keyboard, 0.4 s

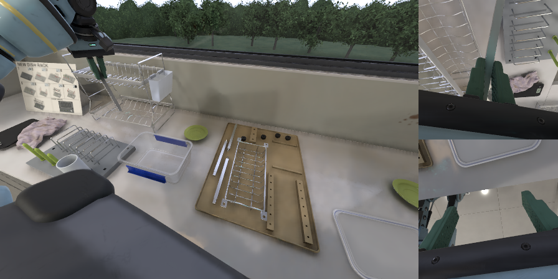R 456 246 -23, 0 100 0, 97 0 -26, 90. L -390 172 524, -26 95 14, -67 -7 -74, 11. Base. Head 26 43. Camera 1354, 0 68 73, 100 0 0

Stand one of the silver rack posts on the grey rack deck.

L> a100 f9 w21 i9 q8 j8 x11
